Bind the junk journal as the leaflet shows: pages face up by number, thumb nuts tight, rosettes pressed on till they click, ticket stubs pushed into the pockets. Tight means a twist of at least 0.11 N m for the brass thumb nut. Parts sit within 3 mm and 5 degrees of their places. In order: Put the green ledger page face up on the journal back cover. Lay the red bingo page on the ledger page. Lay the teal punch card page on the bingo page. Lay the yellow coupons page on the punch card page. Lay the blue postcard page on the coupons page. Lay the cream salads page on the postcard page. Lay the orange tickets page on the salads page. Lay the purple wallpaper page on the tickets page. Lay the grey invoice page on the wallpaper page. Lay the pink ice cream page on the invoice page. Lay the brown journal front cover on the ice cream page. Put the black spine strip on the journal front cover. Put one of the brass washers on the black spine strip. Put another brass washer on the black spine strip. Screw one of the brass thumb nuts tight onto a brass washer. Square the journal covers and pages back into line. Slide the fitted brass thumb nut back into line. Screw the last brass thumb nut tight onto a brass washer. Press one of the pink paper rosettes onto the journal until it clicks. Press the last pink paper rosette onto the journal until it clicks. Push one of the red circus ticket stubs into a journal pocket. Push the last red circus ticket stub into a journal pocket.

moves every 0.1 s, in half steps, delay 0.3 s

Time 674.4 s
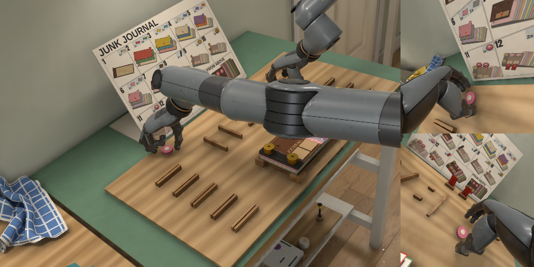C537 R537685529498600500428499570056t517511624i527584625m506582625r487540567e622582535 L453688484503600500599497486046t517483623i526421625m506421624r487460566e524616410

R500508500t500499500i500499500m500500501r500500501
Rt500508499i500497499m500497499r500500499
Rt500501500i500498500m500499500r500499500
R500500500t500505500i500497500m500496499
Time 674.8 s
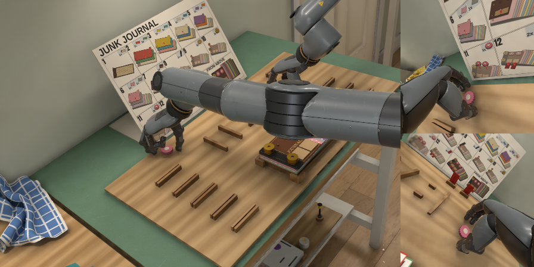C537 R537688528498600499428499570050t517513624i527581625m506580625r487541567e620584535 L452688484503600500599497486047t517485623i526421625m506421624r487460567e524616410

Rt500498500i500499500m500501500r500500501
Rm500501500
Rt500501500i500498500m500499500 Lt500498500i500503499m500502500
R502502499t500505500r500500499 Lt500496500m500501500
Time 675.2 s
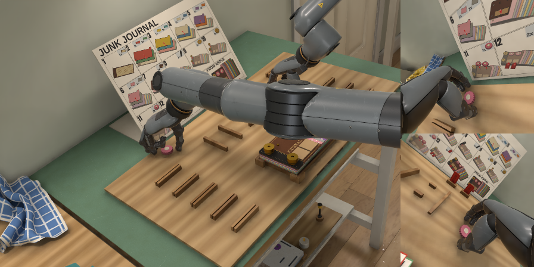C537 R537688529498600500428499570045t517517623i526578624m506578624r487540567e620584535 L452688484503600500599497486047t517485623i526421625m506421624r487460567e524616410

Rt500502500r500500499 Lt501488499i500506499m500505499r500500498
R500502500t500504500i500498500m500498500 Lt500499500i500501500m500501500r500501500
Rt500499500i500499500m500499500r500500501 Lt500492499i500505500m500505500r500500499
Lt499505501i500498501m500500501r500500501
hold
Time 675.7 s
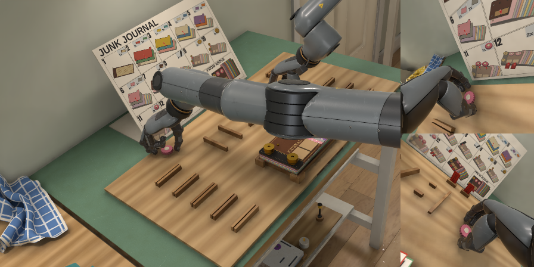C537 R537688529498600500428499570041t517519623i526576624m506576624r487540566e620584535 L452688484503600500599497486036t517477623i526426624m506424624r487460566e524616410

Rt500502500i500498500m500498500 Lt500501500i500502500m500501500
Rt500508500i499493500m500493500 Lt500495500i499506500m500508500
Rt500505500i499495500m500495500 Lm500510500
Rt500504500i500498500m500498500r500500499 Lt500496500i499506500m500505500
Rt499500500i500499500m500499500 Lt500496500i499505500m500504500
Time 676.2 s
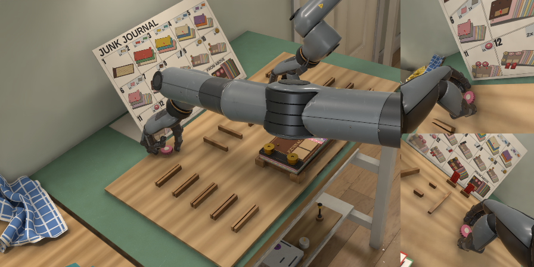C537 R537689529498600500428499570039t517519623i526574624m506575624r487540567e620584535 L452688484503600500599497486037t517480624i526427625m506426624r487460567e524616410

Rt500503500i500496500m500496500 Lt500499500i500502500m500501500
Rt500504500 Lt501494499i500503499m500504499r500500499
Rt500505500i500495500m500496500 L500502500t501489497i500505498m500506498r500500497
Ri500499500m500499500 Lt501487496i500506498m500507497
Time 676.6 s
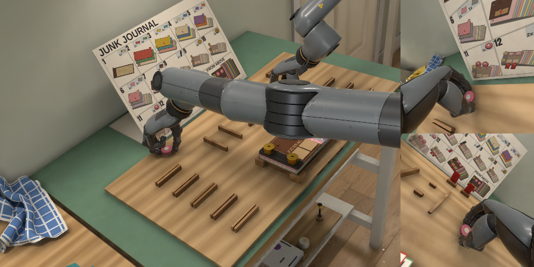C537 R537689529498600500428499570030t517524624i526570625m506570624r487540566e620584535 L452688484503600500599497486025t517475624i525433625m506433625r487460567e524616410

Rt501510498i500495499m500495499r500500498 Lt501486496i499507498m500508497r500500497
Rt502516496i499492498m500492498r500500497 Lr500500497
Rm500492497 Li499506499r500500497
Rt501515496i499491498m500492497r500500497 Lt501489497r500500497
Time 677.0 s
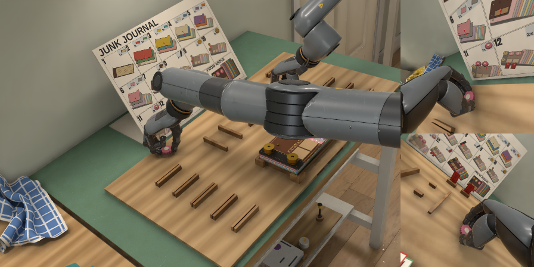C537 R537688529498600500428499570022t517528624i525566625m506567625r487540566e620584535 L452688484503600500599497486018t517470622i525435624m506436624r487460564e524616410

Rt501514496i499492498r500500497 Lt501488497i499507498m500507498r500500497
Rt501513496i499493498m500494498
Rt501511497i500494498r500500497 Lr500499498
Rt501510497i500495498m500495498
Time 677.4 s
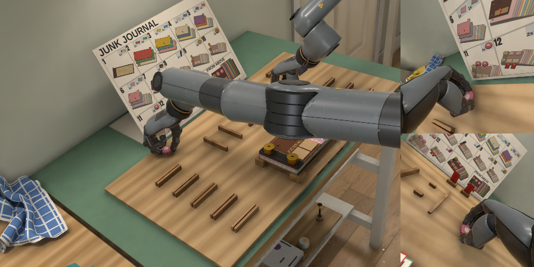C537 R537688529498600500428499570020t517529624i525565625m506565624r487540563e620584535 L452688484503600500599497486018t517471622i525436624m506436624r487460560e524616410

Rt501511497r500501497
Rt501515496i499493498m500493498 Lt501487497r500499499
hold
Rr500501499
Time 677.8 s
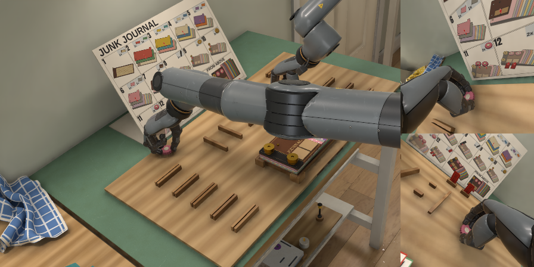C537 R537689529498600500428499570020t517528623i525565624m506565624r487540559e620584535 L452688484503600500599497486018t517471623i525437624m506437624r487459558e524616410

Rt502515496m500492497
hold
hold
R500498500 L500496500
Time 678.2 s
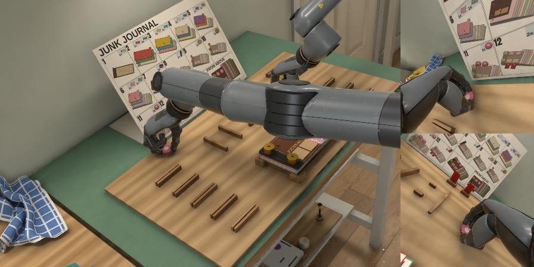C537 R537689529498600500428499570020t516529623i525565624m506566625r487542557e620584535 L452688484503600500599497486018t517471623i525437624m506437624r487458557e524616410

R500494500 L500494500
R502488499 L500488500
R502484499 L502484499
R500482500 L502482499
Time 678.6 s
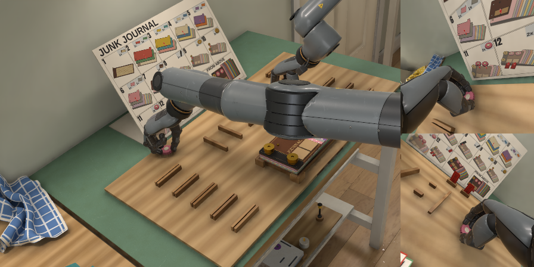C537 R537688529498600500428499570020t517529623i525565624m506565624r487542557e620584535 L452688484503600500599497486018t517471623i525437624m506437624r487458557e524615410

R500484500 L502484499
R500488500 L500488500
R500492500 L500492500
hold
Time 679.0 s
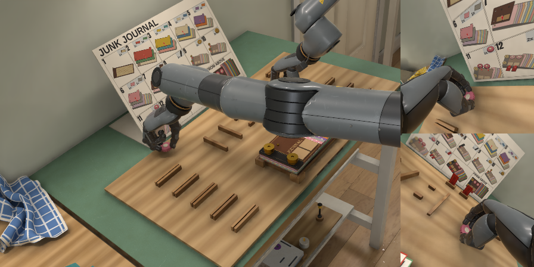C537 R537685529498600500428499570020t517529623i525565624m506565624r487542557e622582535 L452685484502600500599498486018t517471623i525437624m506437624r487458557e524613409

hold
hold
L503496498
L509494499
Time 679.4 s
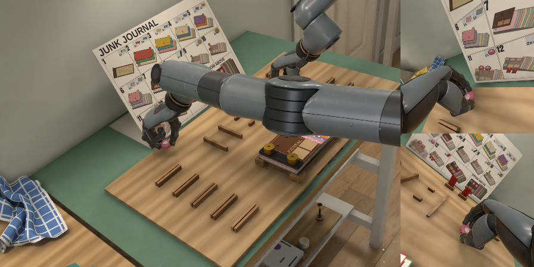C537 R537684528498600500428499570020t517529623i525565624m506565624r487542557e623582535 L452683484503600500599497486018t517471623i525437624m506437624r487458557e524613409

L519488496
L530484494
L539476490500502500500
L545472488
L554472487500506500500
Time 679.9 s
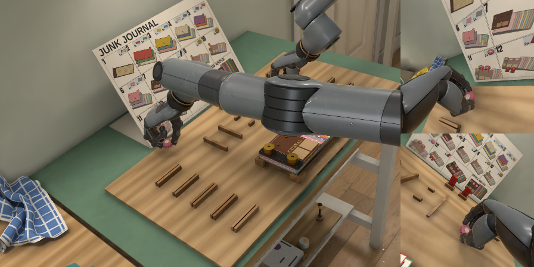C537 R537684529498600499428499570020t517529623i525565624m506565624r487542557e623582535 L455681484502600500599498486018t517471623i525437624m506437624r487458557e523609406

L562476484499512498500
L566482484499518498500e501462456
L570486486499522498500
L575488485499526498500
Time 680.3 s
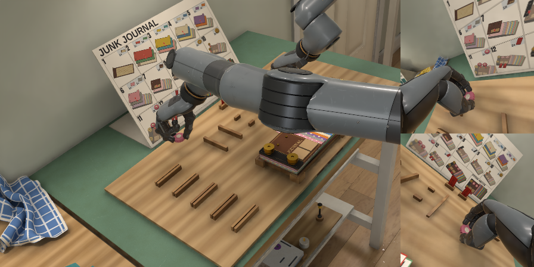C537 R537684529498600499428499570020t517529623i525565624m506565624r487542557e623582535 L466676481502600500598498482018t517471623i525437624m506437624r487458557e522601397

L576490484499530498500
L576492484499532498500
L576492484499532498500
L577492486500532500500
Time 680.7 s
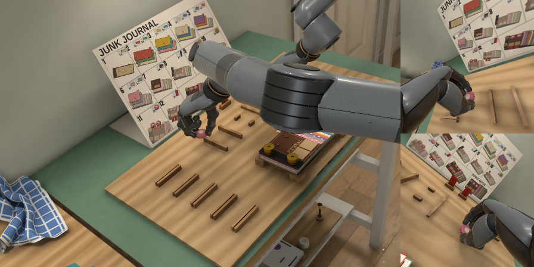C537 R537684529498600499428499570020t517529623i525565624m506565624r487542557e623582535 L481673478502600500594498466018t517471623i525437624m506437624r487458557e523595386

L577492486500532500500
L576492484501532497500
L575492482501530497500
L572496485499530498500e508488473
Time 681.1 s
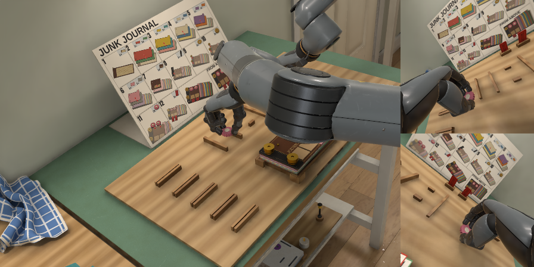C537 R537684529498600499428499570020t517529623i525565624m506565624r487542557e623582535 L498671474501600499583499444018t517471623i525437624m506437624r487458557e524592377

L566498486499526498500
L557504488499522498500
L545510488499516498500
L530516491500510500500
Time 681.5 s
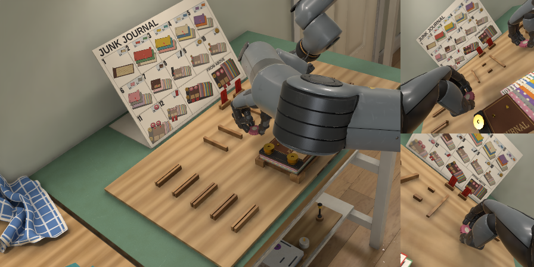C537 R537684528498600500428499570020t517529623i525565624m506565624r487542557e622582535 L513670471501600499568498427018t517471623i525437624m506437624r487458557e526590370

L517520493
L510522493499502498500
L507520495
L501516497
